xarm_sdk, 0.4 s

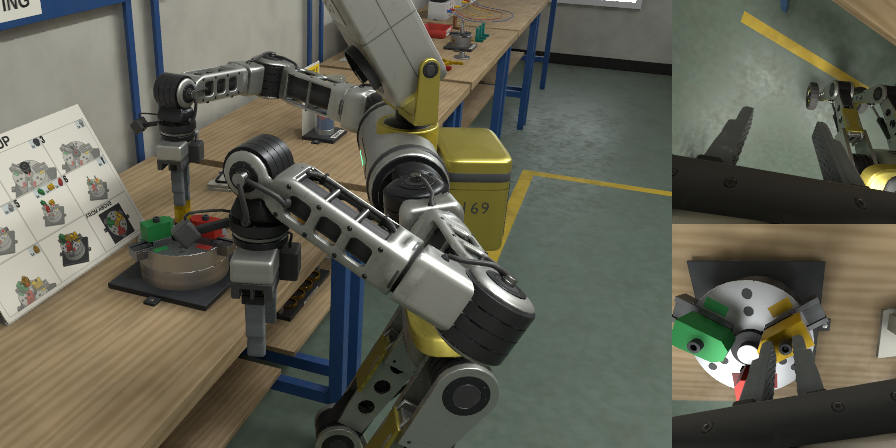R 447 -162 145, 0 1 -100, -17 -98 -1, 19. L 260 420 222, 0 0 -100, -13 -99 0, 62. Base. Camera 210 1190 725, -4 -90 -43, -100 4 2
right.set_servo_cartesian([446.6, -162.5, 144.8, -179.6, 0.0, -10.0])
right.set_gripper_position(144)
left.set_servo_cartesian([259.7, 419.6, 221.7, -180.0, -0.1, -7.7])
left.set_gripper_position(476)
base.move(0.0, 0.0, 0.0)

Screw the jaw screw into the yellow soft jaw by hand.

right.set_servo_cartesian([446.6, -162.7, 144.5, -180.1, -0.1, 33.6])
right.set_gripper_position(0)
left.set_servo_cartesian([259.8, 419.6, 221.7, -180.0, -0.1, -7.7])
base.move(-0.1, 0.0, 0.0)
